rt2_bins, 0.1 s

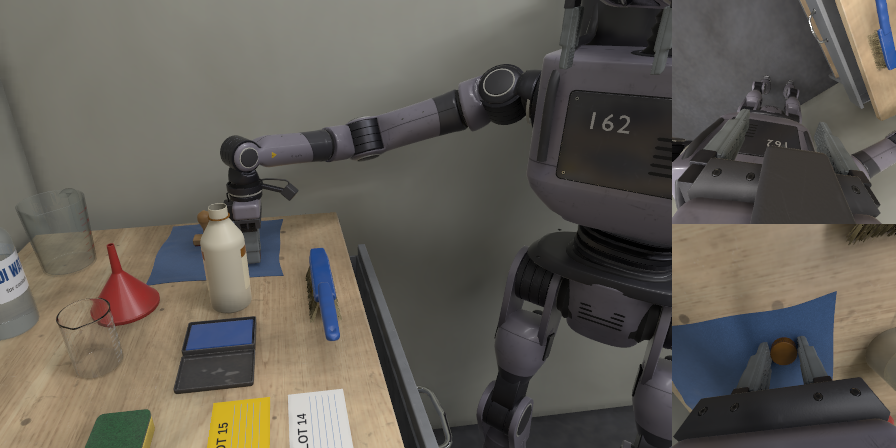R 429 -597 920, 0 1 -100, 71 71 1, 38. L 277 -40 1306, 0 0 -100, 0 -100 0, 94. Camera 992 83 1395, -70 -57 -44, -62 78 -3

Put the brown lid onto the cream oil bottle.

0 128 128 128 128 128 128 254 128 128 128 128 128 128 0
